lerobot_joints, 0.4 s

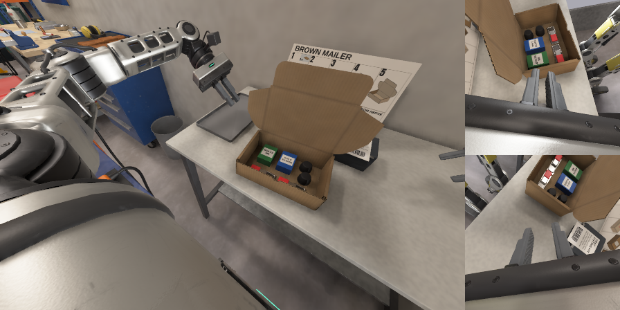R joints 77 48 -59 83 -65 93 -104, 479 -178 1065, -12 62 -78, 63 65 43, 30. L joints 83 69 -77 80 136 -86 79, 460 302 1049, 0 -77 -64, -93 24 -28, 12. Torso joints 414. Base. Head 36 48. Camera 104 46 1286, 54 39 -74, 59 -81 0
{"right_j1.pos": 77.3, "right_j2.pos": 47.8, "right_j3.pos": -59.0, "right_j4.pos": 83.2, "right_j5.pos": -65.3, "right_j6.pos": 93.4, "right_j7.pos": -104.2, "right_grip.pos": 27, "left_j1.pos": 82.8, "left_j2.pos": 69.0, "left_j3.pos": -77.4, "left_j4.pos": 79.5, "left_j5.pos": 135.9, "left_j6.pos": -85.9, "left_j7.pos": 78.7, "left_grip.pos": 11, "t1.pos": 414.3, "forward.pos": 0.0, "left.pos": 0.0, "turn_left.pos": 0.0, "pan.pos": 36.0, "tilt.pos": 47.9}

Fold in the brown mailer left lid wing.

{"right_j1.pos": 80.5, "right_j2.pos": 38.9, "right_j3.pos": -60.2, "right_j4.pos": 72.7, "right_j5.pos": -63.3, "right_j6.pos": 92.9, "right_j7.pos": -90.7, "right_grip.pos": 27, "left_j1.pos": 81.4, "left_j2.pos": 64.0, "left_j3.pos": -76.8, "left_j4.pos": 66.5, "left_j5.pos": 143.5, "left_j6.pos": -89.5, "left_j7.pos": 84.8, "left_grip.pos": 11, "t1.pos": 414.3, "forward.pos": 0.0, "left.pos": 0.0, "turn_left.pos": 0.0, "pan.pos": 36.1, "tilt.pos": 47.9}
